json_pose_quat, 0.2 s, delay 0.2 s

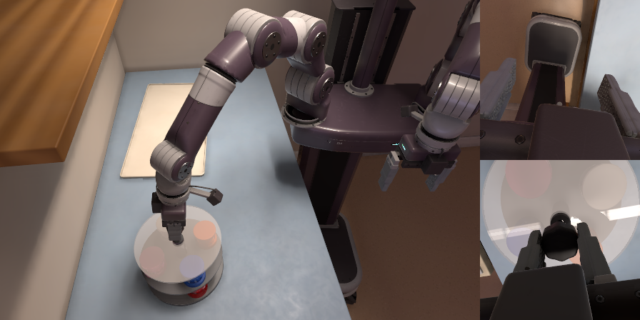R 389 -525 204, 2 -12 -99, -99 -13 0, 38. L 350 -6 323, 0 0 -100, 0 -100 0, 94. Base. Camera 798 -370 853, -70 0 -72, -1 100 0
{"right": {"position": [0.389, -0.525, 0.204], "rotation": [0.039, 0.749, -0.660, 0.045], "gripper": 0.038}, "left": {"position": [0.350, -0.006, 0.323], "rotation": [0.000, -1.000, 0.000, 0.000], "gripper": 0.094}, "base": [0.000, 0.000, 0.000]}

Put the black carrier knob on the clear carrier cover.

{"right": {"position": [0.389, -0.524, 0.187], "rotation": [0.039, 0.749, -0.660, 0.047], "gripper": 0.023}, "left": {"position": [0.350, -0.007, 0.323]}}
